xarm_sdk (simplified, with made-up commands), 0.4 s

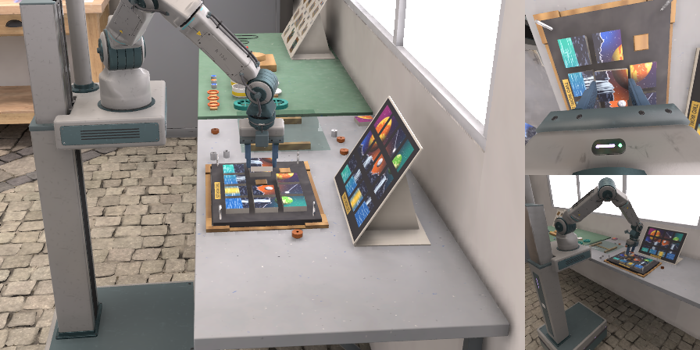R 419 -312 80, 2 21 -98, 100 -9 0, 55. Base. Camera 228 -2016 822, 10 90 -41, 99 -11 0
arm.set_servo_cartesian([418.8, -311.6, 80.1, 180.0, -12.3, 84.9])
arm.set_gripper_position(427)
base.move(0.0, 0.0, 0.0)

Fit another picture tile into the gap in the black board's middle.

arm.set_servo_cartesian([416.5, -313.9, 54.7, 180.0, -12.2, 87.5])
arm.set_gripper_position(364)
